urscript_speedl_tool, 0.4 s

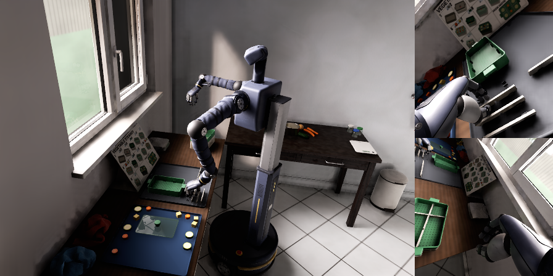R -71 831 2226, 0 100 0, -77 0 -64, 14, tips 15 32 125, 21 61 125, 4 61 126, -12 62 122, -28 63 109. L -30 1092 1382, 0 100 0, 99 0 -15, 10, tips 15 -36 123, 23 -60 125, 6 -61 125, -10 -40 65, -21 -39 59. Base. Camera 1119, 2 45 89, 100 -5 0

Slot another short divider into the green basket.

speedl(in_tool([0.000, 0.000, 0.000, 0.00, 0.00, 0.00]), a=5) # right
rq_move(220) # right
set_thumb([0.000, 0.000, 0.000]) # right
set_index([0.000, 0.000, 0.000]) # right
set_middle([0.000, 0.000, 0.000]) # right
set_ring([0.000, 0.000, 0.000]) # right
set_little([0.000, 0.000, 0.000]) # right
speedl(in_tool([-0.001, -0.001, 0.003, 0.00, 0.00, 0.00]), a=5) # left
rq_move(221) # left
set_thumb([0.000, 0.008, 0.003]) # left
set_index([0.000, 0.000, 0.000]) # left
set_middle([0.000, -0.003, 0.001]) # left
set_ring([0.000, 0.002, 0.001]) # left
set_little([0.000, 0.000, 0.000]) # left
set_base([0.000, 0.000, 0.000])
